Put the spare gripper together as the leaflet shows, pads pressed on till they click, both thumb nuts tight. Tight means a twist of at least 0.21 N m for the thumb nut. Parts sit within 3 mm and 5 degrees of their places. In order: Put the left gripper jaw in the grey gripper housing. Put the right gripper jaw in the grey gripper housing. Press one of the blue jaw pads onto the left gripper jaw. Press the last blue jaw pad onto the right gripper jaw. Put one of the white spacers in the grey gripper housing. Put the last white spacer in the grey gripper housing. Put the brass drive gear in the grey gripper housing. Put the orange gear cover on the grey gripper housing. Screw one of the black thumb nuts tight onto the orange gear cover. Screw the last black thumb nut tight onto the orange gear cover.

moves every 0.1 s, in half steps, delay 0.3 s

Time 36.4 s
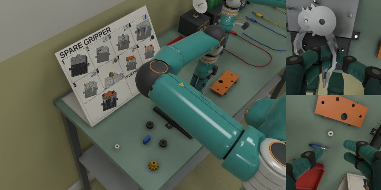C548 R584696488494598481468480407033t500475645i512524647m488524647e661648490 L560702435497600497568504574002t500511644i512491646m488493646e513633379

L499500499500500500500
L500500500
L500500500
L499508499499498501500
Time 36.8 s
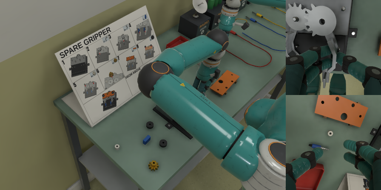C548 R584696488494598481468480407033t500475645i512524647m488524647e661648490 L561705436498600498570503571002t500511644i512491646m488493646e514635381

L497514497498498504500
L499518499500498503500
L500516500
L500510500
hold
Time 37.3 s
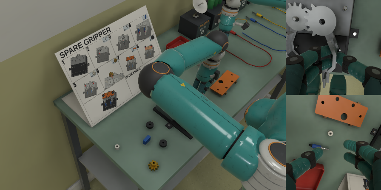C548 R584696488494598481468480407033t500475645i512524647m488524647e661648490 L561707435496600497569505572002t500511644i512491646m488493646e515636382

hold
L501504499
L500510497
L500514497
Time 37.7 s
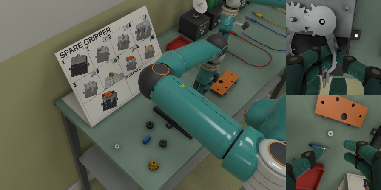C548 R584696488494598481468480407033t500475645i512524647m488524647e661648490 L561709435496600497569505572002t500511644i512491646m488493646e515637382

L499514499
L500512500
L501510499
hold
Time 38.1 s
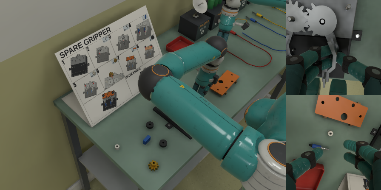C548 R584696488494598481468480407033t500475645i512524647m488524647e661648490 L561712435496600497569504572002t500511644i512492646m488493646e515638382

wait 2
L499502499t500490496i500510496m500508497
Lt500499500i500501500m500501500
Lt500501500i500499500m500499500
Lt500502500i500497500m500497500
Lt500503499i500496499m500496499
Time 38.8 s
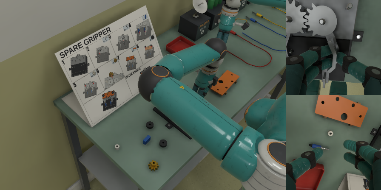C548 R584696488494598481468480407033t500475645i512524647m488524647e661648490 L561713435496600498569504572003t500512645i512491647m488492646e515640382

Lt500508500i500490500m500489500
Lt500515500i500487500m500484500
Lt500516501m500488501
Lt500506500
Lt500499500
